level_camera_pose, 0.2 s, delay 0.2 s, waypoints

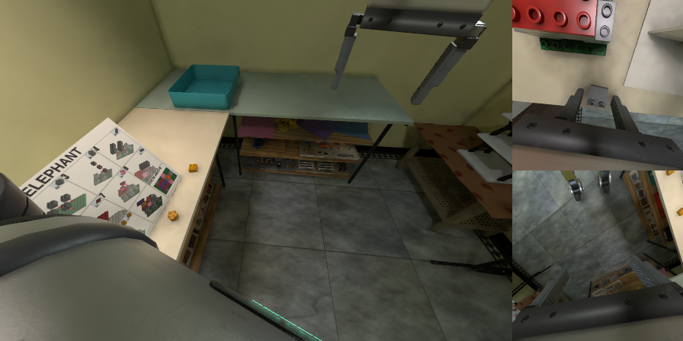R 192 124 279, 0 100 0, -91 0 42, 110. L -610 542 36, 0 100 -1, 98 0 -21, 50. Base. Head 25 50. Camera 1343, 0 77 64, 100 0 0
R548531320500600500409500542110 L348635259500600499598500479050 B500500500 E500500

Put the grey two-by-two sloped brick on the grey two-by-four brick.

L348635259500600500598500479013
